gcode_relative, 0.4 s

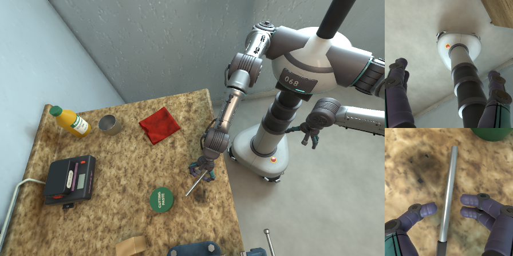R 550 -99 933, 56 -3 -83, 13 -98 13, 22, tips 0 -17 84, 8 16 84, -8 16 85. L 224 110 921, 0 0 -100, 0 -100 0, 83, tips 0 50 96, 8 -49 97, -8 -49 97. Camera 634 33 1569, -31 -37 -88, -60 79 -12

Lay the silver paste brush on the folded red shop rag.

T1 G91 G1 X0.5 Y0.6 Z-20.1 A0.0 B0.0 C0.0 S21.9
